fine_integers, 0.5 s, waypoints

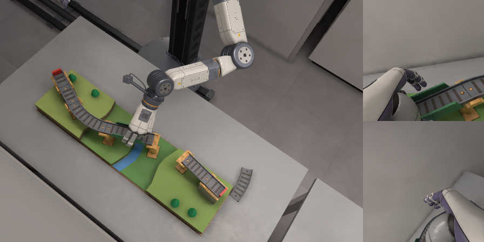R 483 -15 1172, 37 93 -4, 90 -37 -22, 96, tips 15 -12 123, 21 106 124, 4 106 125, -13 107 122, -28 104 102. L 636 397 930, 25 -22 -94, -85 -52 -10, 66, tips 15 -6 124, 24 -87 126, 6 -88 125, -10 -40 62, -21 -39 58. Base. Camera 889 782 2033, -34 -24 -91, -70 71 8
48279,-1468,117231,-15712,-8343,-13077,9600,1494,-1202,12307,2111,10564,12424,395,10632,12533,-1255,10667,12163,-2813,10436,10223,63648,39696,93034,26380,-14974,5066,6643,1484,-612,12443,2381,-8746,12559,625,-8763,12542,-986,-4000,6233,-2136,-3879,5767,0,0,0

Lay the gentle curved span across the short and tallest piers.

48256,-1479,117236,-15711,-8344,-13078,9600,1492,-1200,12307,2112,10562,12425,393,10631,12533,-1256,10666,12164,-2814,10435,10224,59699,47502,97397,29470,-12207,4180,6650,1492,-622,12446,2383,-8786,12564,622,-8748,12542,-989,-4002,6566,-2131,-3880,5953,1,-8,0
